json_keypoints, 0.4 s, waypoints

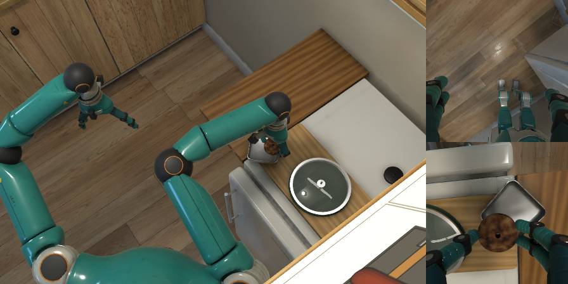R 510 -287 944, 0 -1 -100, 78 62 -1, 48, tips 0 -33 145, 12 32 147, -12 33 146. L 495 184 1063, 0 0 -100, 0 -100 0, 126, tips 0 75 145, 12 -74 147, -12 -74 147. Base. Camera -41 -253 2141, 42 11 -90, 10 -99 -8
{"right": {"points": [510.4, -285.9, 1064.5, 483.5, -307.9, 944.7, 536.6, -265.8, 944.2], "thumb": [0.0, -32.5, 145.3], "index": [11.5, 31.8, 146.7], "middle": [-11.5, 32.8, 146.5]}, "left": {"points": [495.1, 183.8, 1183.4, 495.2, 110.8, 1063.4, 495.1, 256.9, 1063.4], "thumb": [0.0, 75.1, 145.4], "index": [11.5, -74.1, 146.5], "middle": [-11.5, -74.1, 146.5]}, "base": [0.0, 0.0, 0.000]}

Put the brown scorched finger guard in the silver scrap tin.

{"right": {"points": [524.2, -264.8, 1059.5, 503.2, -282.0, 939.6, 544.9, -248.7, 939.3], "thumb": [0.0, -21.1, 142.9], "index": [11.5, 22.3, 145.2], "middle": [-11.5, 23.1, 145.4]}, "left": {"points": [495.1, 183.8, 1183.5, 495.1, 110.7, 1063.5, 495.0, 256.8, 1063.5]}, "base": [0.0, -0.1, 0.000]}
